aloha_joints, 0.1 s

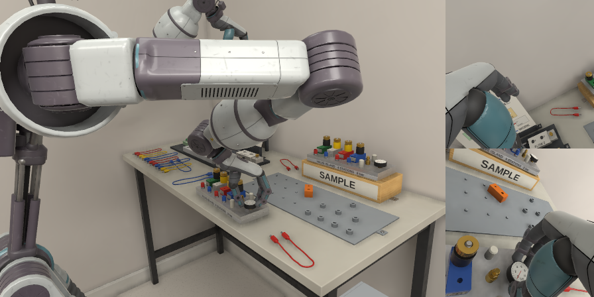R joints 103 38 -122 130 -139 96 -41, 514 -147 906, 1 -4 -100, 79 -62 3, 31, tips 20 32 153, 34 83 154, 8 84 154. L joints 91 35 -45 102 52 -105 45, 752 159 1326, 0 0 -100, -100 0 0, 119, tips 22 14 152, 30 -130 154, 6 -130 154. Torso joints 534. Camera -126 -869 1372, 58 76 -29, 78 -62 -7
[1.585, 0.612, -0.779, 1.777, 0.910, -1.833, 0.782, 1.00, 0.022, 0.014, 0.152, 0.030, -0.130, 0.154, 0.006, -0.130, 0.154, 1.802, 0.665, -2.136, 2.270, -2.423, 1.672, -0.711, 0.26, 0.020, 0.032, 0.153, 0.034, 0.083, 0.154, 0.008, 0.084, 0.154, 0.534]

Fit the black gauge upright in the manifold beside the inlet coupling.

[1.583, 0.612, -0.779, 1.777, 0.909, -1.832, 0.782, 1.00, 0.022, 0.014, 0.152, 0.030, -0.130, 0.154, 0.006, -0.130, 0.154, 1.800, 0.665, -2.136, 2.270, -2.424, 1.672, -0.710, 0.27, 0.020, 0.031, 0.153, 0.034, 0.084, 0.154, 0.008, 0.085, 0.154, 0.534]
